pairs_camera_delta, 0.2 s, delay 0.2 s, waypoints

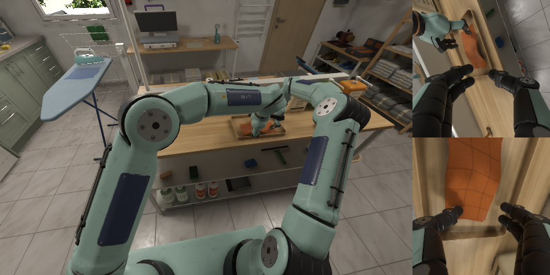R 389 -105 992, -6 49 87, -23 -85 47, 79, tips 0 -51 176, 15 50 178, -15 50 178. L 235 -66 750, 17 17 97, -19 97 -14, 30, tips 0 27 176, 15 -26 178, -15 -26 178. Camera 1585, 0 -69 -72

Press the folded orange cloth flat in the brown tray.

R: position x=+2 y=+10 z=-8 rotation rx=+0.1 ry=-0.1 rz=+0.1 grip=+4 thumb thumb_x=+0 thumb_y=-4 thumb_z=+0 index index_x=+0 index_y=+0 index_z=+0 middle middle_x=+0 middle_y=+0 middle_z=+0 | L: rotation rx=+0.1 ry=+0.0 rz=+0.0 grip=-1 thumb thumb_x=+0 thumb_y=+0 thumb_z=+0 index index_x=+0 index_y=+0 index_z=+0 middle middle_x=+0 middle_y=+0 middle_z=+0
